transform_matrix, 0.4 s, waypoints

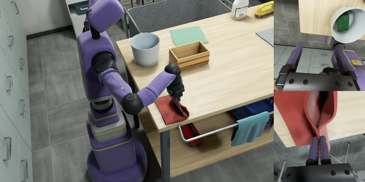R 322 -309 80, 13 0 -99, 99 0 13, 4. L 330 261 310, 0 0 -100, 0 -100 0, 68. Camera -39 -1077 979, 16 69 -70, 95 -31 -9
right matrix: 0.000 0.991 0.134 0.322 1.000 0.000 -0.002 -0.309 -0.002 0.134 -0.991 0.080; gripper: 0.004
left matrix: 1.000 0.002 -0.003 0.330 0.002 -1.000 0.001 0.261 -0.003 -0.001 -1.000 0.310; gripper: 0.068

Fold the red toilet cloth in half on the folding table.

right matrix: -0.007 0.960 0.280 0.273 1.000 0.007 0.000 -0.309 -0.002 0.280 -0.960 0.060; gripper: 0.000
left matrix: 1.000 0.001 -0.001 0.330 0.001 -1.000 0.001 0.261 -0.001 -0.001 -1.000 0.310
